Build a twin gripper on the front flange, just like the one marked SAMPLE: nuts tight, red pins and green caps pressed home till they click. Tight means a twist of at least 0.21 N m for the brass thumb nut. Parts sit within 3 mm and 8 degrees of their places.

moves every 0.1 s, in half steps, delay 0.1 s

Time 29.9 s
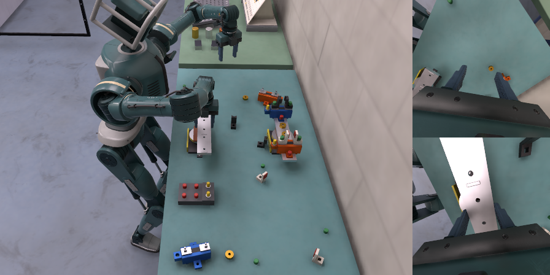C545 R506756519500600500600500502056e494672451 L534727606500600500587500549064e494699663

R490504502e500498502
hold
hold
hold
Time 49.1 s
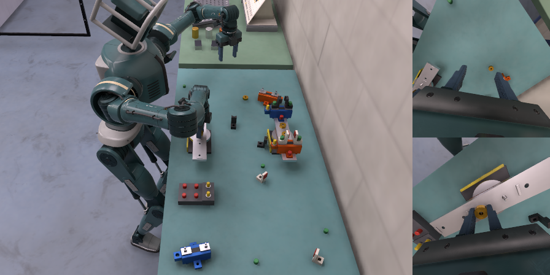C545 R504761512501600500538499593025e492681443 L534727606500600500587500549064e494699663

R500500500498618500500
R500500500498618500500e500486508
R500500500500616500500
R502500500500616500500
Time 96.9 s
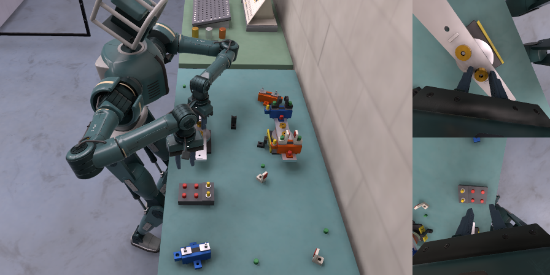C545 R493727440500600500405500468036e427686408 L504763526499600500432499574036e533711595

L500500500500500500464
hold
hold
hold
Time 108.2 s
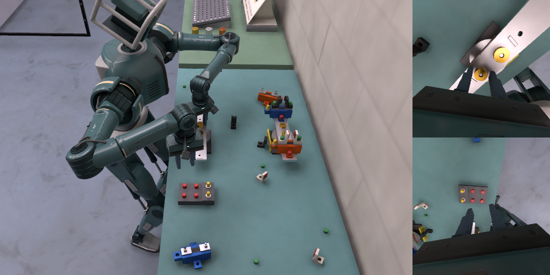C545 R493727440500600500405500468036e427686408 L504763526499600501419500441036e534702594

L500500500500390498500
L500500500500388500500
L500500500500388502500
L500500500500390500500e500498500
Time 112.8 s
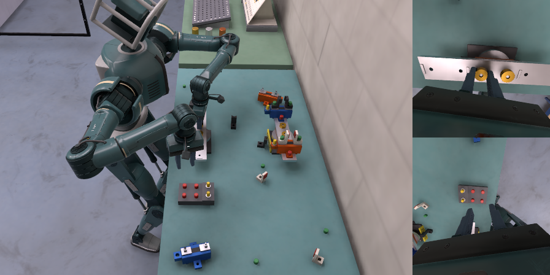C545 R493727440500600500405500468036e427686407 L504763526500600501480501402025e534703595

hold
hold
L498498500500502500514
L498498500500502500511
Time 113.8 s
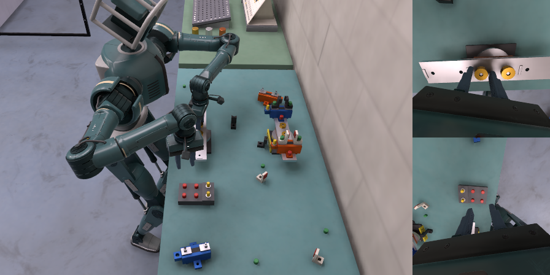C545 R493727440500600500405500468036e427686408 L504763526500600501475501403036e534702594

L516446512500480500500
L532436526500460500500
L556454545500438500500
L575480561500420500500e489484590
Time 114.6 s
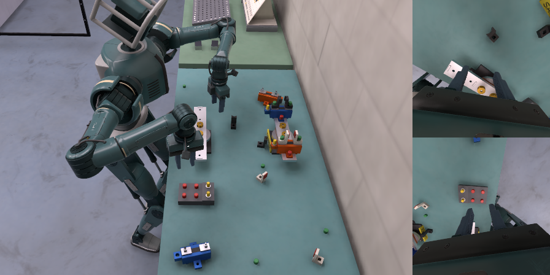C545 R493727440500600500405500468036e427686407 L527749546499600500559500419056e529695623

L585496567500414500500
L585496569500414500500
L585496569502416498500
L585496569502414498500
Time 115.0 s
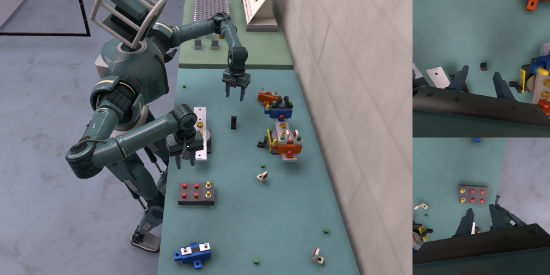C545 R493727440500600500405500468036e427686407 L544748559500600500594500465056e524696632

L585496567500414500500e486494522
L585496567500416500500e490490514
L587494569500414500500
L585494569502414500500
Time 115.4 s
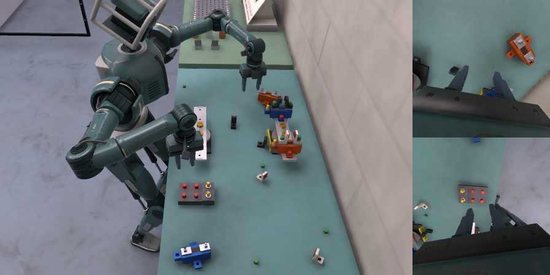C545 R493727440500600500405500468036e427687408 L563748575499600501595500531056e521695637

L585498567502414500500
L583504563500418498500
L566528551500430498500
L544550534502448500500
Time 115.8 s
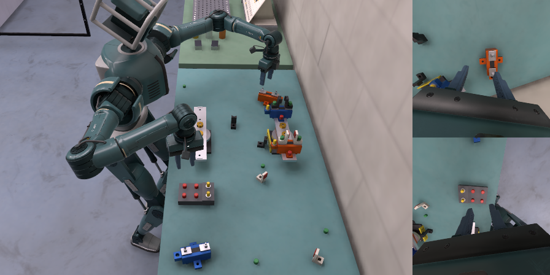C545 R493727440500600500405500468036e427686408 L581747590499600501556500583056e522695635

L522552514502474500500
L508538502
L500520500
L500508500
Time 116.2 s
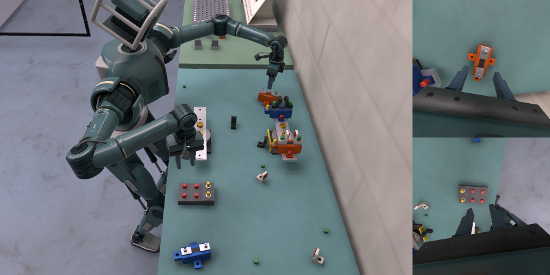C545 R493727440500600500405500468036e427686408 L587757595498600501534499594056e524699633

hold
L500500498
hold
hold
L498514500500500500506
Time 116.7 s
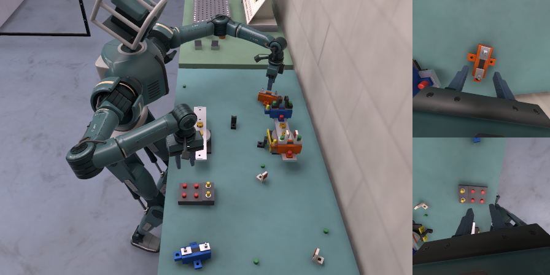C545 R493727440500600500405500468036e427686408 L587758595499600502535499594056e524699633

L498532502
L498544502
L500546502
L500548500
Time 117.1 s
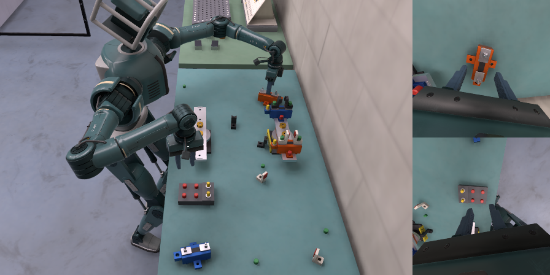C545 R493727440500600500405500468036e427686408 L587764595499600502535499594062e524702633

L500548500
L502540500
L500532500
L500518498
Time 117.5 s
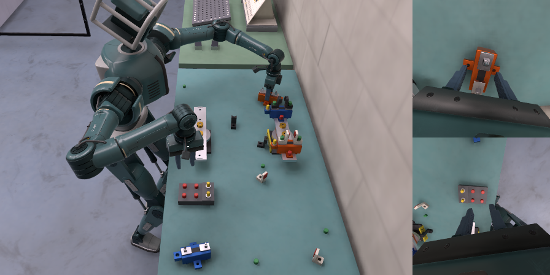C545 R493727440500600500405500468036e427686408 L587774596498600502535499594062e524706632

L500506500
hold
hold
L500500500500500500460
L500500500500500500460
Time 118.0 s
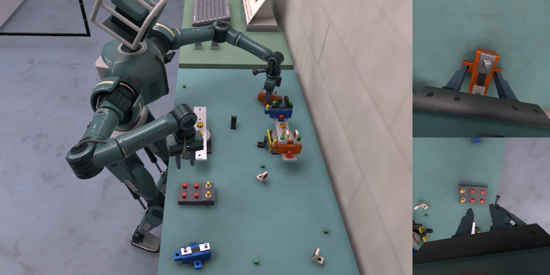C545 R493727440500600500405500468036e427686408 L587776596499600502535499594062e524707632

L500500500500500500460
L500500500500500500460
L500500500500500500460
L500500500500500500490
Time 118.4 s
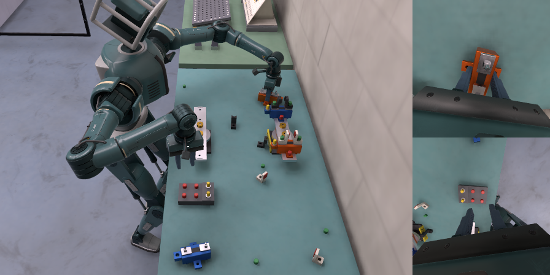C545 R493727440500600500405500468036e427686408 L587777596499600502535499594040e524707632

L500500500500500500490
L500500500500500500490
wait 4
L500484500
L498464498
L492434490498508498500
L484416480500520500500
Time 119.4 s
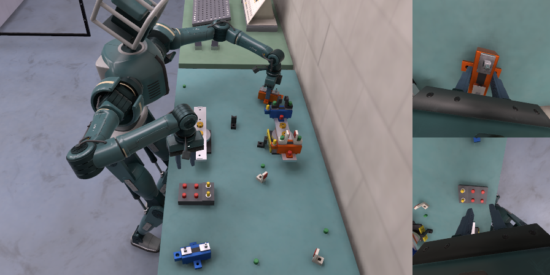C545 R493727440500600500405500468036e427686408 L586769595499600501537499593040e524704634

L470414464500536500500e496460504
L455426446500552500500e498466504
L441450431500562500500e502478496
L431470417500566500500e506486488
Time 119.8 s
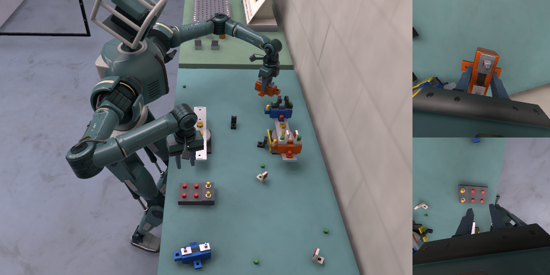C545 R493727440500600500405500468036e427686407 L579755586499600502563499578040e523698634

L423482409500568500500e508492484
L423484405500570500500e514490472
L425488407500568500500
L423490405500570502500
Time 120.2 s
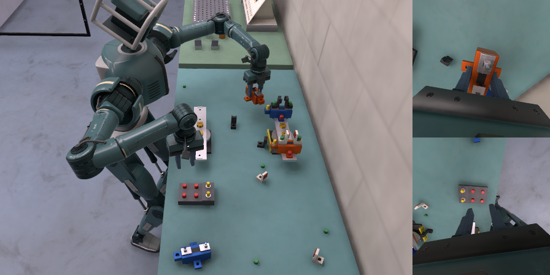C545 R493727440500600500405500468036e427687408 L563751565500600502594499535040e525696631

L421490405500570502500
L421490407500570500500
L423490407500568500500
L427488409500566502500
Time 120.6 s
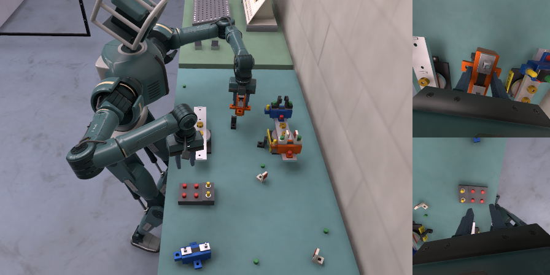C545 R493727440500600500405500468036e427687408 L546749544501600502598500482040e530695619

L425488407500568502500
L423490407500570500500e511490412
L425490409500568500500e505490410
L425488407498568500500e497492402
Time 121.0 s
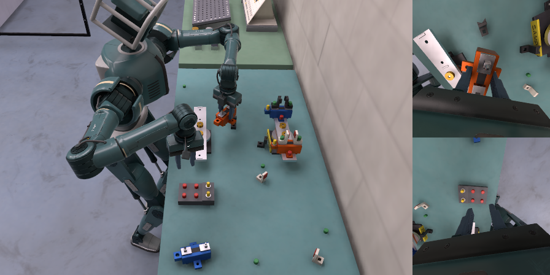C545 R493727440500600500405500468036e427686408 L529747523501600502576501434040e533694600

L423488405500570502500e489492396
L425490407500568502500
L429496411500566500500
L435508421500560500500
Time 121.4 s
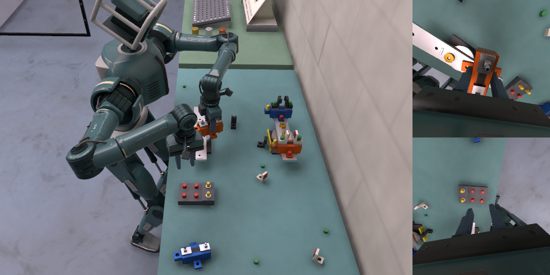C545 R493727440500600500405500468036e427686408 L513746503500600502532501405040e531692577

L455528444498544500500
L476546470498526500500
L492544490500512500500
L498534498
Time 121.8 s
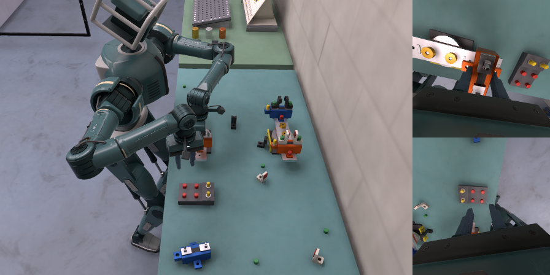C545 R493727440500600500405500468036e427686408 L504753492501600501503501400040e527696563

L502516500
hold
L500498502
hold
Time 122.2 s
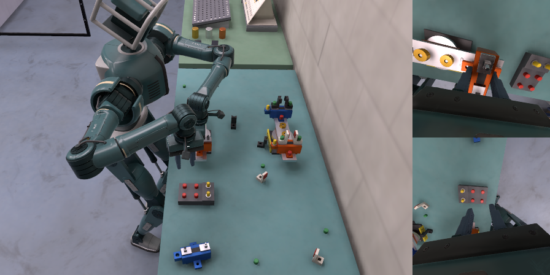C545 R493727440500600500405500468036e427686408 L504757492501600501502501400040e526698562

hold
L500502502
L502504504
L502502502
hold
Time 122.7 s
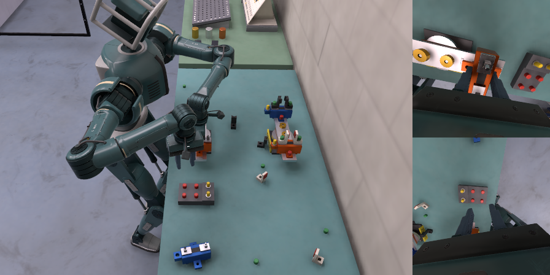C545 R493727440500600500405500468036e427686408 L504758492501600501502501400040e527699563

L498498500
hold
hold
hold
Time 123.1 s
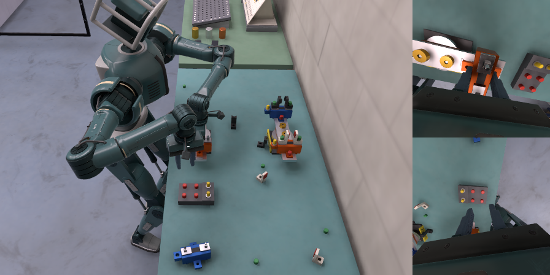C545 R493727440500600500405500468036e427686408 L504758492501600501502501400040e527699563

L500498498
L500502498
L498506500
L500506500
L500506500
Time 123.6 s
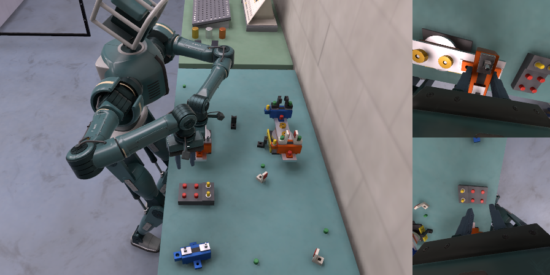C545 R493727440500600500405500468036e427686408 L504759492501600502502501400040e527699563

hold
L500502500500500500500
hold
hold
L500504500502500500514
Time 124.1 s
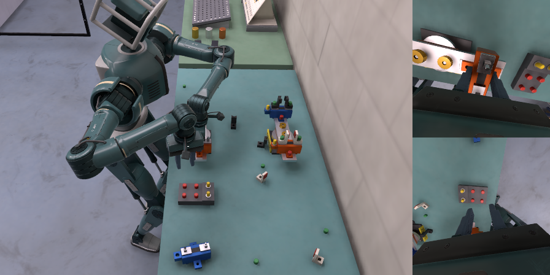C545 R493727440500600500405500468036e427686408 L504759492501600500502500400040e527700563

L500504500502500500507
hold
hold
hold
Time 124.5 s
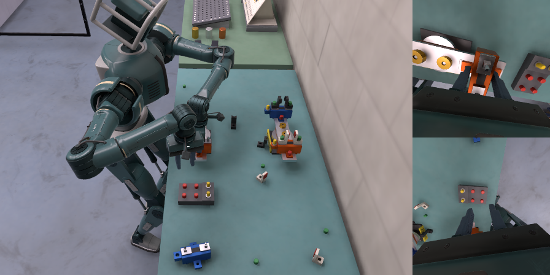C545 R493727440500600500405500468036e427686408 L504760492501600501502501400047e527700563

hold
R502504486500490500526 L500484500
R506510470500478500500 L500464500
R511520444500458500500 L500440500
R515526418500438498500 L500422504
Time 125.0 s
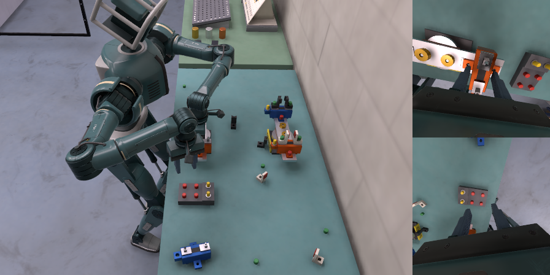C545 R494729435500600500410500457050e426688407 L504754492501600501502501400047e527698563

R517532400500426498500 L504418520500494500500
R519536390500418500500 L510424544500486500500
R521536386500414500500 L521448578500478500500
R521536386498414498500 L529474606500472500500
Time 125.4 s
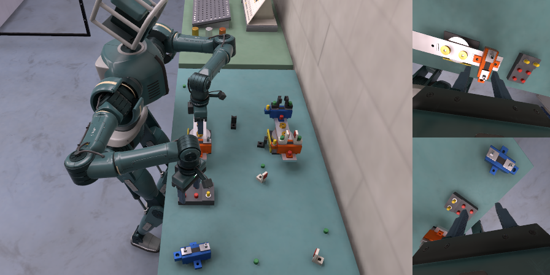C545 R498736413500600501448500415062e424692407 L505737499501600501510500400047e528689567

R521538388498414498500 L531486618500470502500
R519542396498418500500 L531490620500468502500
R513552422498434498500 L531492620502468502500
R508562452498452498500 L531492618502470500500
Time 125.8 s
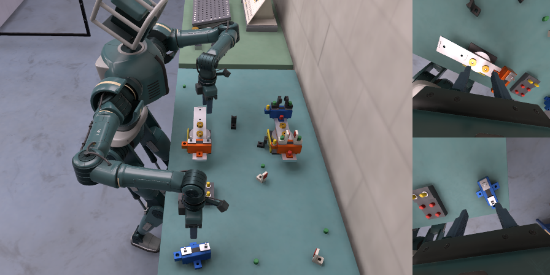C545 R502745390500600500508500400062e429692407 L512734525500600500533500405047e533688593

R504554476498474500500 L529492618502470500500
R502540492 L531492620500468500500e467504630
R502520500 L531492620500468502500e453502628
R500506502500500498500 L529492618502470502500
